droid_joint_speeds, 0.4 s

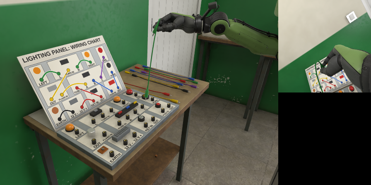R joints -20 21 136 -30 89, 466 -167 1172, 72 64 -28, 69 -68 22, 1, tips 16 36 124, 16 57 126, 7 45 63, -10 43 56. Torso joints 869. Camera 305 639 1332, 24 -85 -47, -96 -28 1

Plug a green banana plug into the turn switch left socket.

[0.00, 0.00, 0.00, 0.00, 0.00, 1.00, 0.000, 0.000, 0.000, 0.000, 0.000, 0.000, 0.000, 0.000, 0.000, 0.000, 0.000, 0.000, 0.000]
